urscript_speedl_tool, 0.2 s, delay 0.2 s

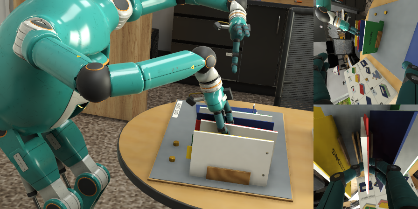R 241 655 1325, 39 91 10, 18 -18 97, 1, tips 0 -9 145, 12 9 146, -12 10 146. L 304 526 1637, -3 50 -87, 1 87 50, 126, tips 0 90 136, 12 -89 137, -12 -89 137. Base. Camera 1521, 3 40 91, 100 -6 0

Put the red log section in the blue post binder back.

speedl(in_tool([-0.066, 0.032, -0.165, 0.00, 0.00, 0.00]), a=5) # right
rq_move(255) # right
set_thumb([0.000, 0.000, 0.000]) # right
set_index([0.000, 0.000, 0.000]) # right
set_middle([0.000, 0.000, 0.000]) # right
speedl(in_tool([0.000, 0.000, 0.000, 0.00, 0.00, 0.00]), a=5) # left
rq_move(0) # left
set_thumb([0.000, 0.000, 0.000]) # left
set_index([0.000, 0.000, 0.000]) # left
set_middle([0.000, 0.000, 0.000]) # left
set_base([0.000, 0.000, 0.00])
